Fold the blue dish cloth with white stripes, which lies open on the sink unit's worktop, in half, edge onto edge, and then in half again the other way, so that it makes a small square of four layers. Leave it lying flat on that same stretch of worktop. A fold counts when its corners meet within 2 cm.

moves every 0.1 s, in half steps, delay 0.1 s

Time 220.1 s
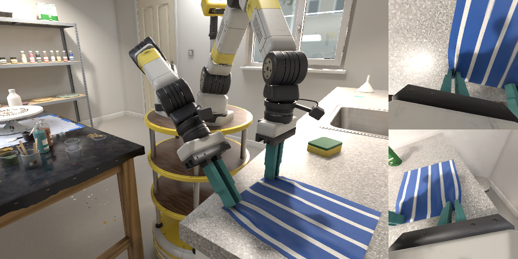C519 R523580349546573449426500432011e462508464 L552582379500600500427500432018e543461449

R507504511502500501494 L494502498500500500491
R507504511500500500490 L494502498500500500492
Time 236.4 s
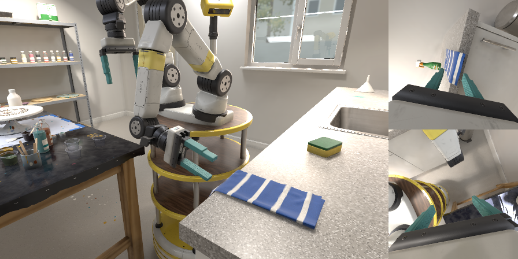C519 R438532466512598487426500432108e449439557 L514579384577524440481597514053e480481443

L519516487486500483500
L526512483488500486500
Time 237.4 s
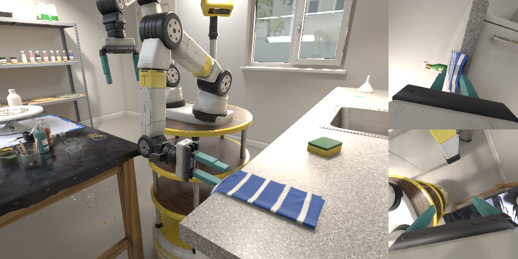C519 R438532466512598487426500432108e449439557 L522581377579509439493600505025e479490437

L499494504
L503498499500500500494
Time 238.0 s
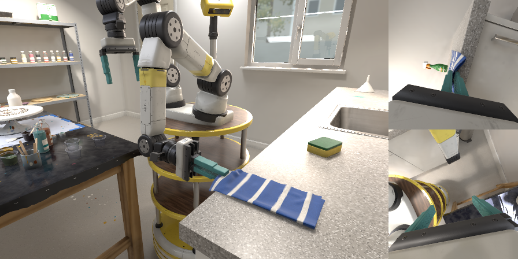C519 R438532466512598487426500432108e449439557 L523581377579509439493600506008e479490437

hold
hold
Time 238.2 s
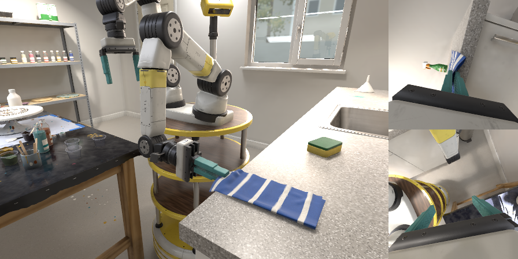C519 R438532466512598487426500432108e449439557 L523581377579509439493600506008e479490437

hold
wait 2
L502490501505500510500
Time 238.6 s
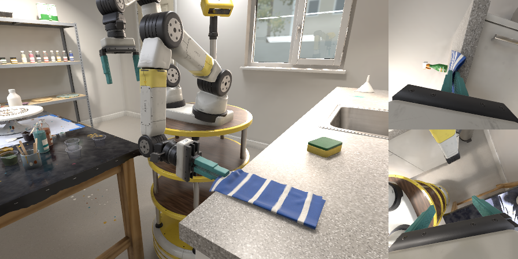C519 R438532466512598487426500432108e449439557 L523581377579509439493600506008e479490437

L504478499515500519500
L509470497522500530500
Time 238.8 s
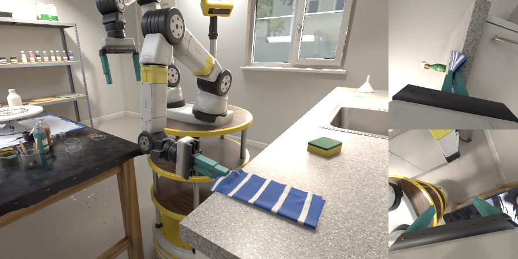C519 R438532466512598487426500432108e449439557 L523579377578517440486598511008e484483439

L513466494528500538500
L517464493531500541500
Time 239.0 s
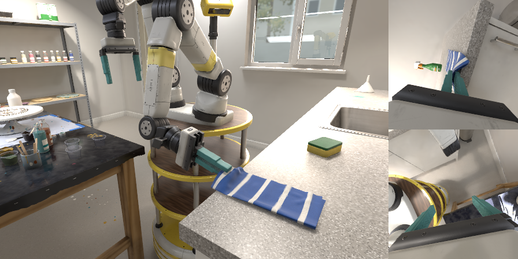C519 R438532466512598487426500432108e449439557 L525575376574534443473594521008e494471444

L518464489533500542500
L521466488533500542500
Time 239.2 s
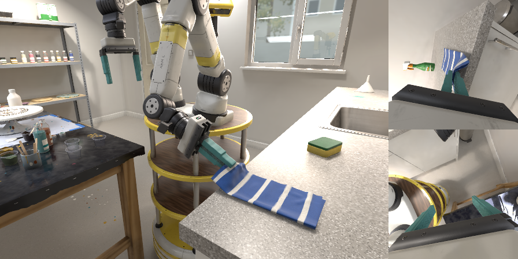C519 R438532466512598487426500432108e449439557 L527572374567553448459585533008e506461450

L523468486530500543500
L524472485530500543500
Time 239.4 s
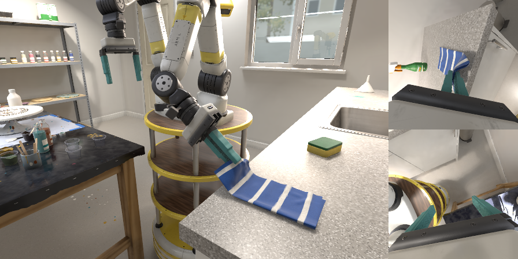C519 R438532466512598487426500432108e449439557 L529568373558569456446573542008e516455455

L527474481531500541500
L529478480533500542500
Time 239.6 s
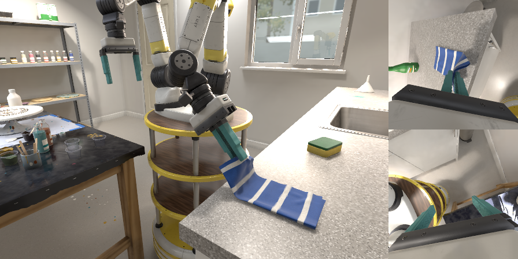C519 R438532466512598487426500432108e449439557 L532565370546582465435558550008e524453458

L529484480533500542500
L533486477531500541500
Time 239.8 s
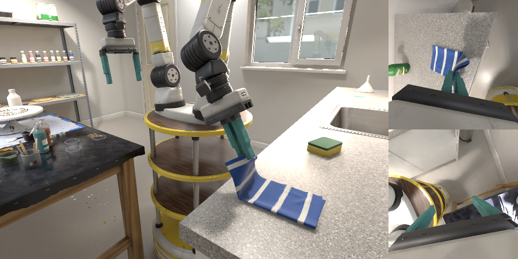C519 R438532466512598487426500432108e449439557 L535563367533591476427540556008e531454456

L532490479529502541500
L526494485523502533500
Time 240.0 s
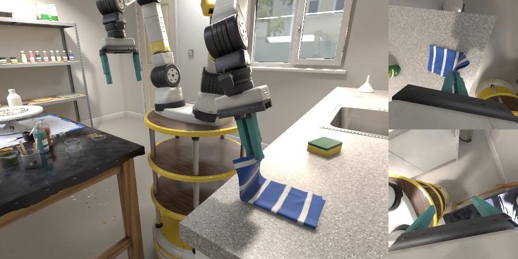C519 R438532466512598487426500432108e449439557 L539562364518597487423522559008e538457452

L516496490516502522500
L508496496508500513500
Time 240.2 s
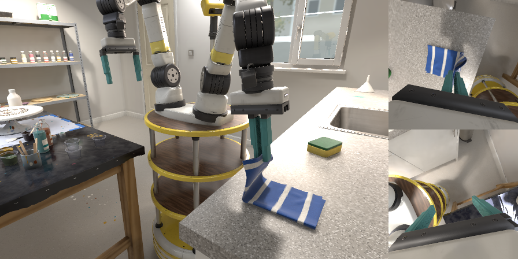C519 R438532466512598487426500432108e449439557 L541562363509599493422511561007e542460449

L504498499503500505500
hold
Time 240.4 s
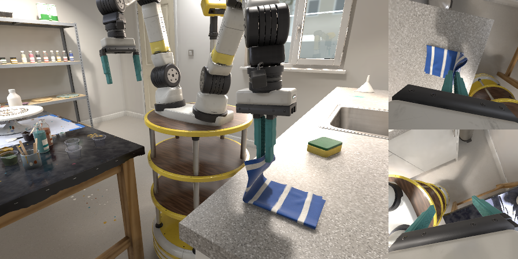C519 R438532466512598487426500432108e449439557 L542561362507600495421509561007e543461448

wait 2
L501498504
hold
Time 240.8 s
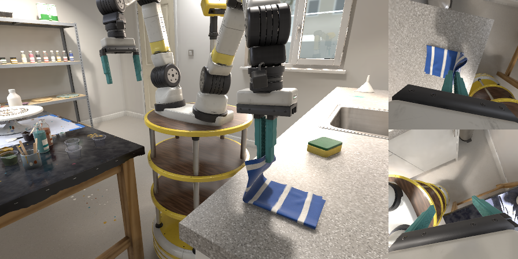C519 R438532466512598487426500432108e449439557 L542562363507600495421509561007e543461448

hold
hold
L510500495505500506500
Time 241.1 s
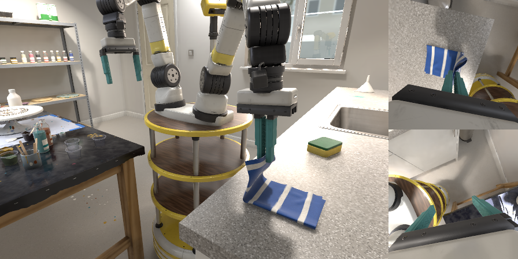C519 R438532466512598487426500432108e449439557 L542562363507600495421509561007e543461448

L521502486510498514500
L535510476514498521500
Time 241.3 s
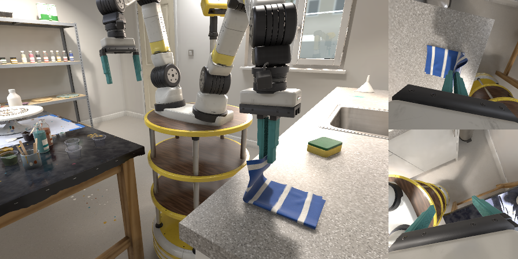C519 R438532466512598487426500432108e449439557 L544562361502600499421503561007e545465445

L545516470517500524500
L548524467517500524500
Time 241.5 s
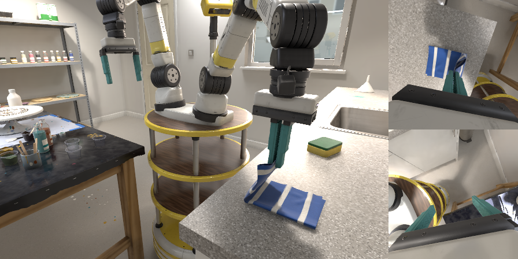C519 R438532466512598487426500432108e449439557 L549564357493600506421491561003e550473438

L546532466514498521495
L542542474512498516500
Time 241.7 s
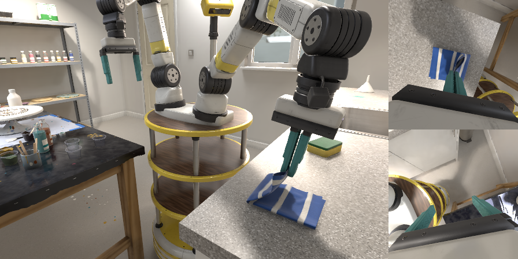C519 R438532466512598487426500432108e449439557 L554568353485598512422481559003e554484431

L536546478507500511500
L529544480500500500500
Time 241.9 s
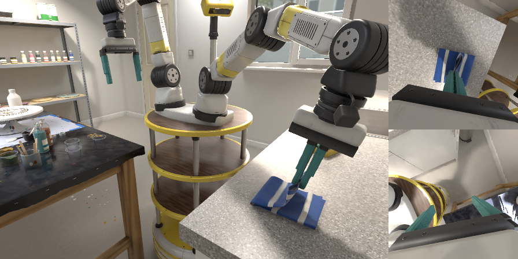C519 R438532466512598487426500432108e449439557 L558573350480597515423475558003e557495426

L523536486492500491500
L513524492486500483500
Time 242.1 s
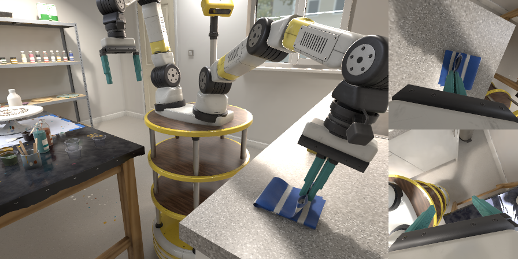C519 R438532466512598487426500432108e449439557 L561578348483598513422478559002e557497425

L507514498484500478511
Le493468515
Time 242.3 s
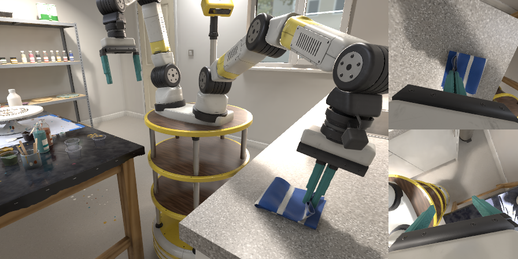C519 R438532466512598487426500432108e449439557 L561580347491599507421488560002e555491427

L501500503495500494500
hold
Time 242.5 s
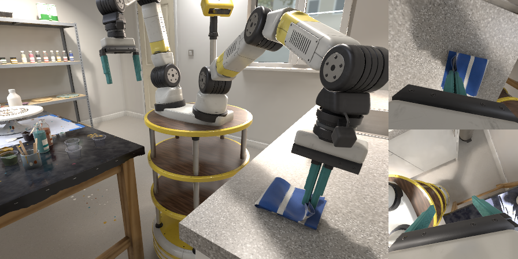C519 R438532466512598487426500432108e449439557 L562580347493600505421491560004e556490428

hold
hold
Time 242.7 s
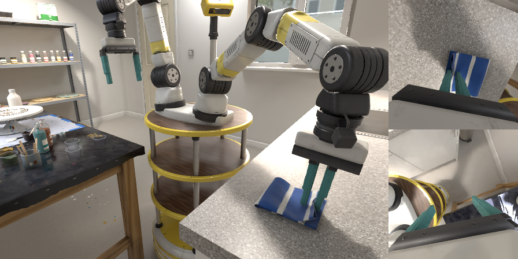C519 R438532466512598487426500432108e449439557 L562580347493600505421491560013e556490428

L499496502500500500512
L505494497495500494500
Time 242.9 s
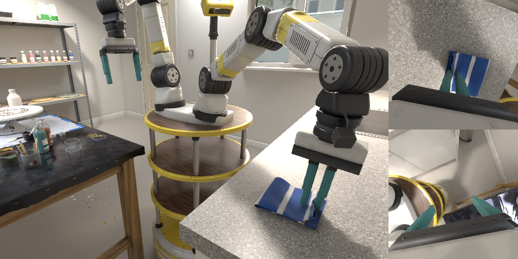C519 R438532466512598487426500432108e449439557 L562580347493600505421491560025e556490428

L513492494493500489510
L518492491493500489500
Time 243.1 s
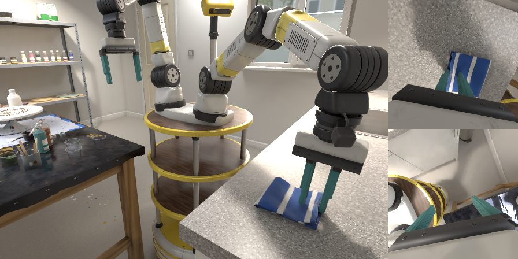C519 R438532466512598487426500432108e449439557 L563579346497600503420496560035e555488429

L523498486494500494500
L521500488497500497500
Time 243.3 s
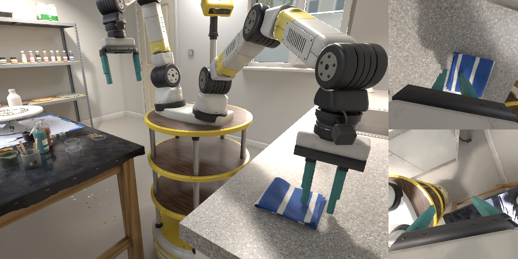C519 R438532466512598487426500432108e449439557 L565579344499600500420499560035e555488429

L518502491
L512506495
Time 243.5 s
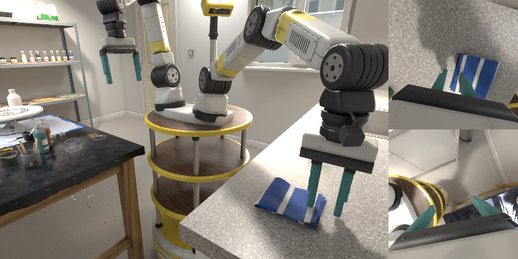C519 R438532466512598487426500432108e449439557 L567580343500600500420500560035e555491428

L509508499
hold
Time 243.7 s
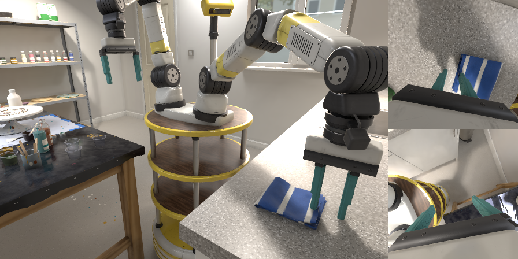C519 R438532466512598487426500432108e449439557 L568581342500600500420500560036e555492427

L499500502
hold
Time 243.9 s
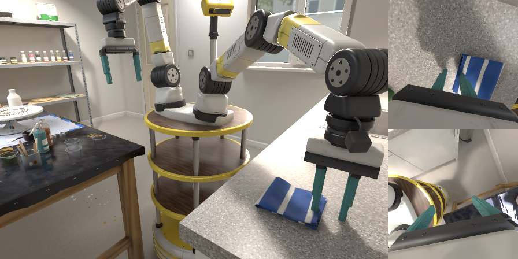C519 R438532466512598487426500432108e449439557 L568581342500600500420500560036e555492427

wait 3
L499498504
hold
hold
L499482504500500500503
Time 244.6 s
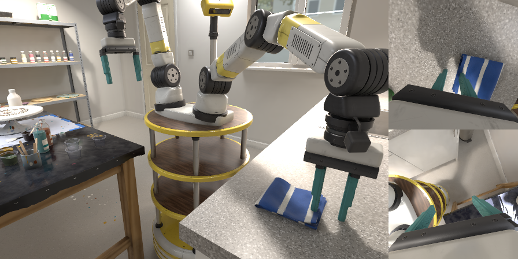C519 R438532466512598487426500432108e449439557 L568581342500600500420500560035e555492427

L499464504500500500511
L498450506
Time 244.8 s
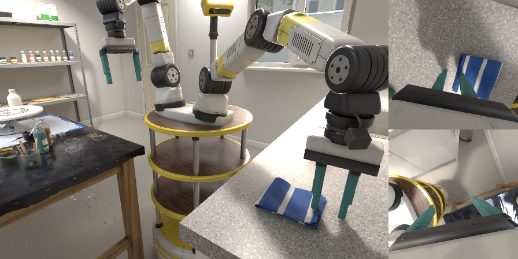C519 R438532466512598487426500432108e449439557 L568577342500600500420500560035e555491428

L496442511500500500535
L491432527
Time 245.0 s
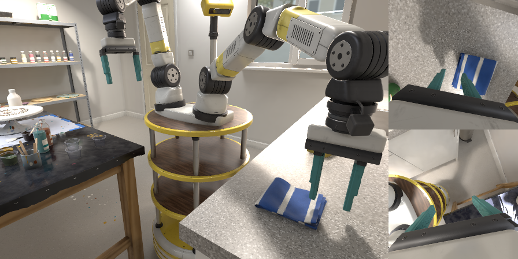C519 R438532466512598487426500432108e449439557 L568571343500600500420500560067e555488429

L485428546500500500530
L484430558
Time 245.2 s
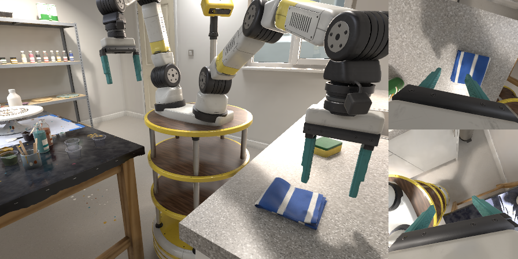C519 R438532466512598487426500432108e449439557 L566564348500600500420500560091e554480434

L483440560500500500519
L485456548
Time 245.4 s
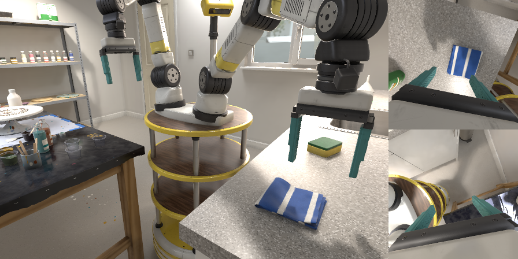C519 R438532466512598487426500432108e449439557 L565557354500600500420500560110e553472440

L490472532
L495486517
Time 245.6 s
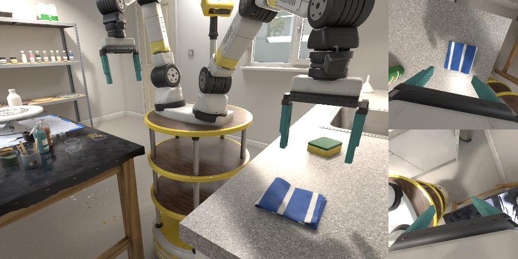C519 R438532466512598487426500432108e449439557 L564554358500600500420501560110e552468444

L497494510
L498496506
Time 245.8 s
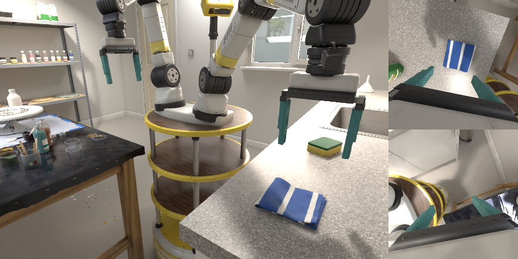C519 R438532466512598487426500432108e449439557 L563553358500600500420500560110e552468444

hold
hold
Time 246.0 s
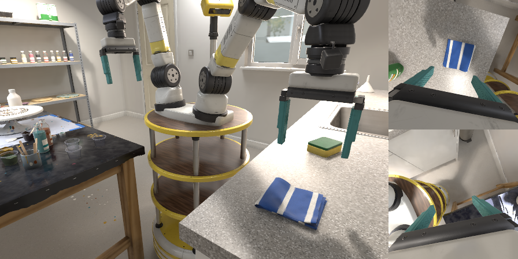C519 R438532466512598487426500432108e449439557 L563553358500600500420500560110e552468444

hold
hold
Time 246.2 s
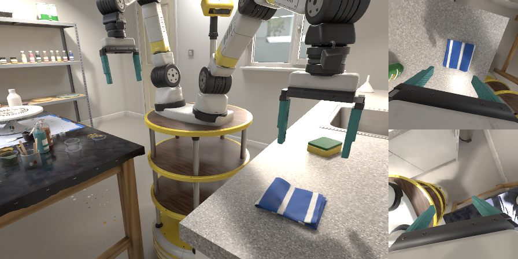C519 R438532466512598487426500432108e449439557 L563553358500600500420500560110e552468444

hold
hold
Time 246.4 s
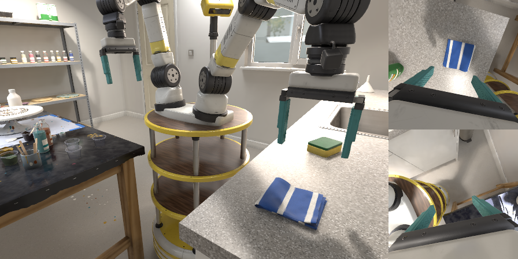C519 R438532466512598487426500432108e449439557 L563553358500600500420500560110e552468444

hold
hold
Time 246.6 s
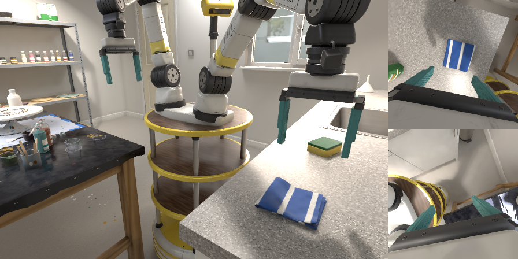C519 R438532466512598487426500432108e449439557 L563553358500600500420500560110e552468444

hold
hold
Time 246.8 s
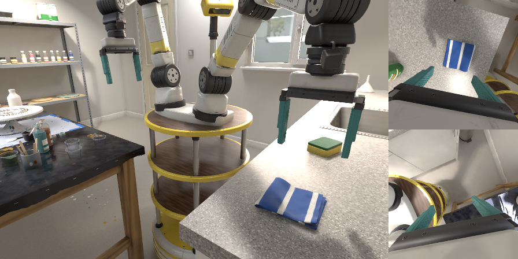C519 R438532466512598487426500432108e449439557 L563553358500600500420500560110e552468444

done
